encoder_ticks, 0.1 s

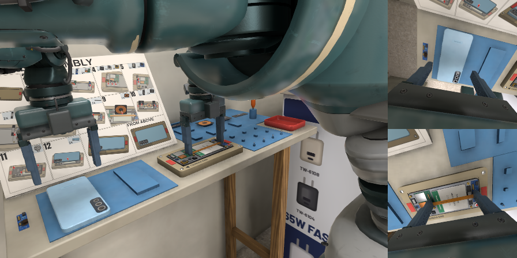R joints 78 13 -91 105 -103 90 -89, 361 18 31, 0 -1 -100, 1 -100 1, 97. L joints 86 79 -92 122 -94 86 43, 361 341 74, 0 0 -100, 1 -100 0, 92. Torso joints 379. Base. Camera -116 395 271, 77 -56 -31, -60 -80 -6
2930,2198,1016,3238,880,3073,1032,97,3029,2946,1005,3433,982,3025,2542,92,379,0,0,2048

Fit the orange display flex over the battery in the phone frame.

2936,2198,1020,3240,885,3076,1033,109,3030,2946,1005,3434,983,3026,2542,92,378,0,0,2048
